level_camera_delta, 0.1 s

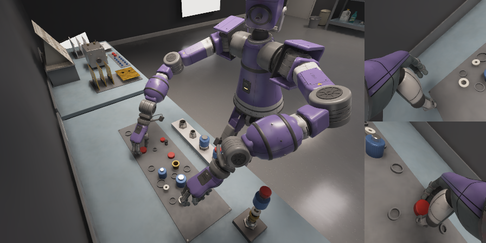R -219 771 688, 1 100 1, -52 1 -85, 38, tips 15 20 125, 24 73 125, 6 73 125, -10 40 66. L 40 626 342, 0 100 0, 92 0 40, 62, tips 15 -8 125, 23 -85 125, 6 -85 125, -10 -41 65. Base. Camera 789, -1 65 76, 100 2 0

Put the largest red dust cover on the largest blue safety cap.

R500501500500500500484t500503500i500497500m500496500r500500500 L500500500500500500501t500500500i500500500m499500500r501500500 B500500500
